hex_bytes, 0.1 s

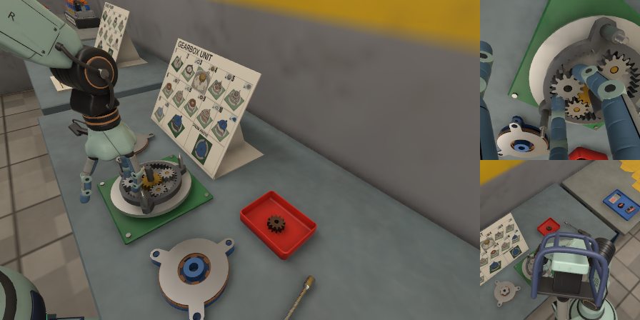R -249 391 404, 0 100 0, 78 0 63, 75, tips 0 -85 146, 24 11 154, -23 10 153. Base. Camera 465, 2 62 78, 100 -3 0

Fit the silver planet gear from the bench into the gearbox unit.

8028038088018007F2939800800800800800800800800800800800800
